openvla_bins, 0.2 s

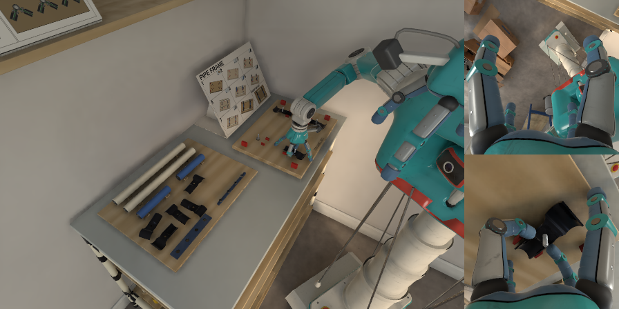R 252 -12 1134, -1 71 70, -56 58 -60, 25, tips 0 -20 111, 77 0 122, 0 19 111, -79 0 121. L 237 -7 328, 0 72 70, -51 -60 62, 126, tips 0 73 123, 73 0 123, 0 -73 123, -73 0 123. Base. Camera 1616, 0 -72 -70

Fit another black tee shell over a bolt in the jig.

128 130 129 128 128 128 20 128 128 128 128 128 128 128 128 128 128 128 128 128 128 128 128 128 128 255 128 128 128 128 128 128 128 128 128 128 128 128 128 128 128
